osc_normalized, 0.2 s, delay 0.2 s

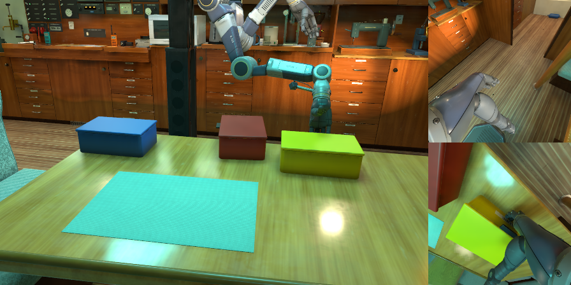R 507 -498 823, 3 -97 -23, -1 23 -97, 96, tips 15 -36 106, 21 130 107, 4 130 108, -12 131 104, -31 125 83. L 476 -14 1119, 24 -39 -89, -54 -82 21, 96, tips 15 12 123, 21 -106 124, 4 -106 125, -13 -107 122, -28 -104 102. Camera 379 -1615 1194, -19 91 -36, 98 20 1

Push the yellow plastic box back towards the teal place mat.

[-0.002, -0.003, -0.003, 0.000, 0.000, 0.000, -1.00, 0.000, 0.000, 0.000, 0.000, 0.000, 0.000, 0.000, 0.000, 0.000, 0.000, 0.000, 0.000, 0.000, 0.000, 0.000, 0.000, 0.000, 0.000, 0.000, 0.000, 0.000, -1.00, 0.000, 0.000, 0.000, 0.000, 0.000, 0.000, 0.000, 0.000, 0.000, 0.000, 0.000, 0.000, 0.000, 0.000, 0.000]
